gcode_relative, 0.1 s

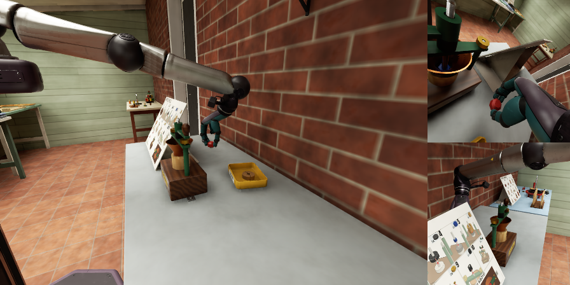R 591 -278 119, 1 0 -100, -8 100 0, 22, tips 15 27 124, 24 64 126, 7 64 125, -10 42 56, -22 41 51. Base. Camera 98 -793 348, 67 68 -31, 71 -71 -2

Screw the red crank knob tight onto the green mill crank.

G91 G1 X-7.7 Y-0.9 Z9.8 A0.1 B0.2 C10.0 S6.9
